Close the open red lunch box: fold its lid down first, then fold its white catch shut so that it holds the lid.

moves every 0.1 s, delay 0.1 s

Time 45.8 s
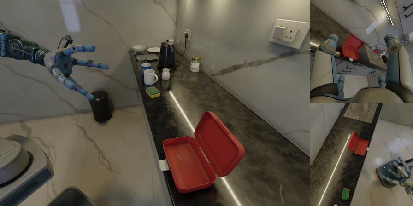C535 R448551374593524471472494404160t500407658i593500658m500593658r407500658e335519359

hold
R509500498
R522501496500499501500
R536502493501497502500
R546502491501496503500
R552501489501496503500
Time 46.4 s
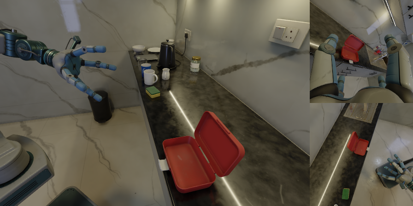C535 R459551372593526473474494404160t500407658i593500658m500593658r407500658e338519362

R554501490501496503500
R554501490501496503500
R554501489501496503500
R554501489501495503500
R554502489502495502500e545509505
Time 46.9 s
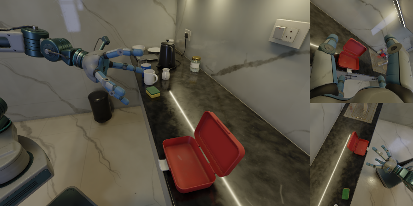C535 R487552366592532479479494402160t500407658i593500658m500593658r407500658e355520371

R554501490502496502500e548511504
R554501490501496502500e550512503
R554502490501495503500e551513501
R554502490501495503500
R554502490501496502500
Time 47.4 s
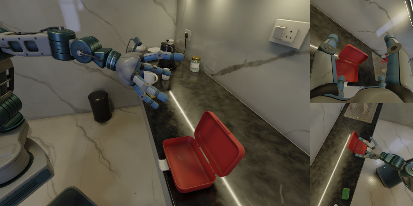C535 R515553360591538486486496401160t500407658i593500658m500593658r407500658e380526373

R555502491501496502500
R554503490501495502500
R554503489501495502500
R554503490502496502500
R555503491502496503500
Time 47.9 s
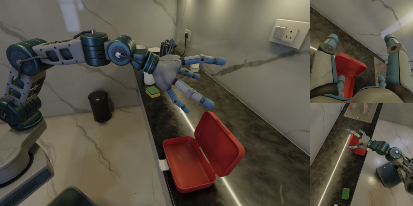C535 R543555355590543492493497400160t500407658i593500658m500593658r407500658e410534371

R555503491501496503500
R554504490501496502500
R554504491501496502500
R553504491501496502500
R547504491501496501500
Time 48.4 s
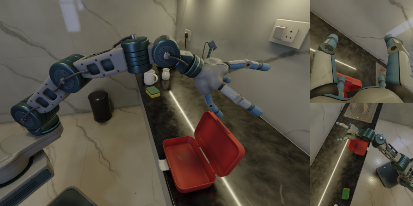C535 R571557350587549498499498400160t500407658i593500658m500593658r407500658e442544361

R538503493501496501500
R524501496
R512501498
R503500501501499499500
R500498502
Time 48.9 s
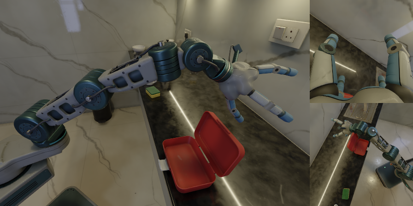C535 R584558347586550503503500400160t500407658i593500658m500593658r407500658e461551349

hold
R501501500
R502510501
R502521502e499509506
R497526500
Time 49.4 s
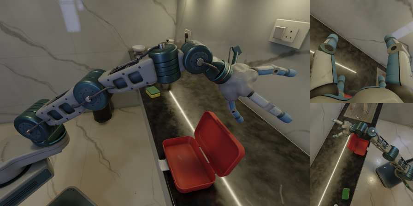C535 R585562347587550503503500400160t500407658i593500658m500593658r407500658e461553350

R489523499
R480515495
R475508494
R471501494
R468498493500500502500
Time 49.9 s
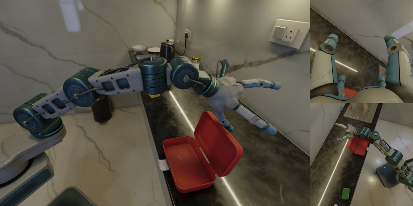C535 R577568346587549503503500400160t500407658i593500658m500593658r411500659e452552354

R465499491r492500497
R463501491500500503500r489500496
R460507490500501504500r487500495
R458512489500500503500
R455516490500500503500r499500499e461491502
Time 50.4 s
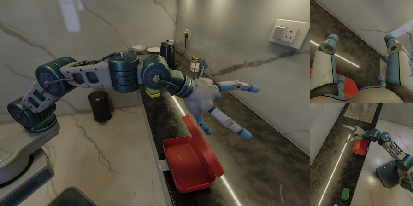C535 R557569341585552503503500400160t500407658i593500658m500593658r405500657e435544356

R455522489500500504500r502500501
R458528490499500504500r503500501
R459531490499500504500
R459532491500500504500
R459530490500500504500
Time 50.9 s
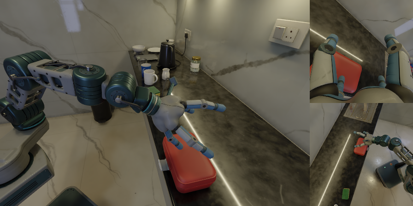C535 R534582337583556503504500400160t500407658i593500658m500593658r407500657e415540357

R462530490500500504500
R466529492e480487499
R473527495500500502500e488487500
R480523496e492491500
R489514497
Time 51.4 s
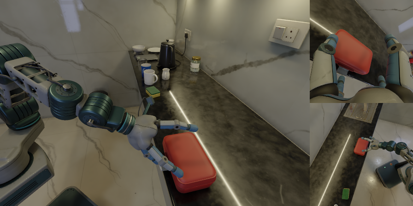C535 R517597333581559503504500400160t500407658i593500658m500593658r407500657e403534356

hold
R500501500500500501500
hold
hold
R502509501
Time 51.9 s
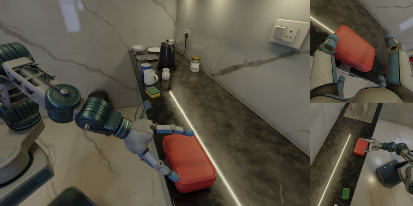C535 R515599332580560503504500400160t500407658i593500658m500593658r407500657e402534356

R504518502500501501500e511501500
R507520502
R509514501
R507504502
R505494502
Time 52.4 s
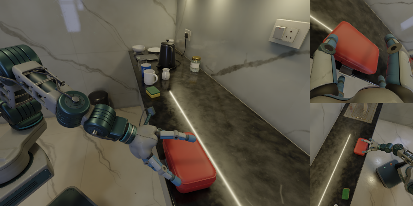C535 R518606333579561502503500400160t500407658i593500658m500593658r407500657e407535356

R505488501
R506486501
R508488501
R509491502r501500501
R509494502
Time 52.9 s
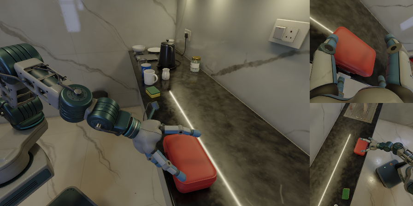C535 R521601334579561502503500400160t500407658i593500658m500593658r406500657e408534356

R508497502
R506498501
hold
hold
hold
R486491497
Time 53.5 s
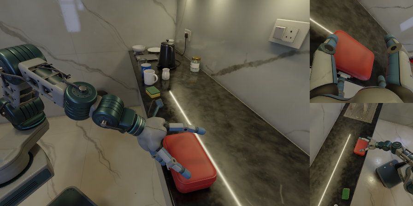C535 R524599334579561502503500400160t500407658i593500658m500593658r406500658e410535357

R473480494
R468466493500500501500
R473460494500500503500
R481462496500499504500
R487469497500499503500
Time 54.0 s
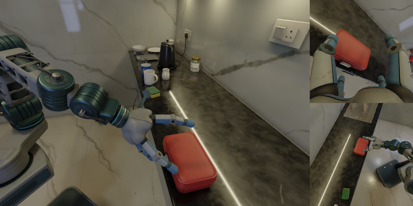C535 R513587332579562502502500400160t500407658i593500658m500593658r407500658e399528359

R495483498500500502500
R499494499
hold
hold
R500500500
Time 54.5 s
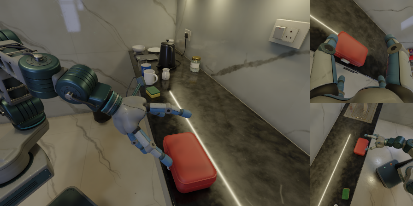C535 R509579331577564502503500400160t500407658i593500658m500593658r407500658e397526360

hold
hold
hold
hold
hold
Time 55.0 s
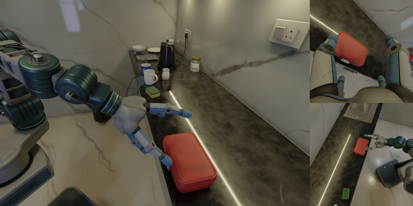C535 R509579331577564502503500400160t500407658i593500658m500593658r407500658e397526360

hold
hold
hold
hold
hold
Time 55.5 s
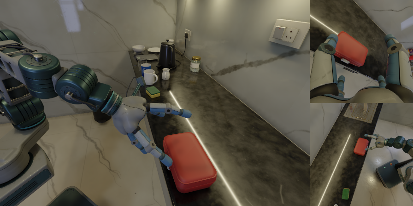C535 R509579331577564502503500400160t500407658i593500658m500593658r407500658e397526360

done
